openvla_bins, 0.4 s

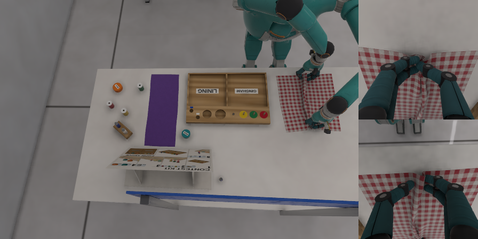R 659 -223 1309, 9 36 93, 100 -1 -9, 19, tips 0 -17 145, 12 19 146, -12 19 146. L 654 26 1216, 9 35 93, -100 1 10, 0, tips 0 4 141, 12 -5 144, -12 -5 144. Base. Camera 1216, -9 -36 -93

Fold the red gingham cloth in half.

128 128 128 128 128 128 14 128 132 128 128 124 128 128 124 128 128 128 128 128 128 128 0 128 128 128 128 128 128 128 128 128 128 128 128
